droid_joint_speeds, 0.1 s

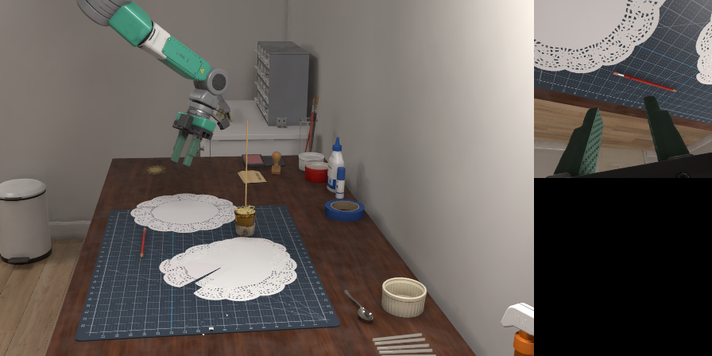R joints 8 81 -134 113 55 -83 -9, 314 146 181, 29 -38 -88, 79 62 0, 40. Torso joints 431. Camera 1898 132 663, -94 14 -32, 15 99 2

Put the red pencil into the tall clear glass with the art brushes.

[0.48, -0.22, -0.34, -0.03, -1.13, 0.14, -0.94, 0.64, -0.014]
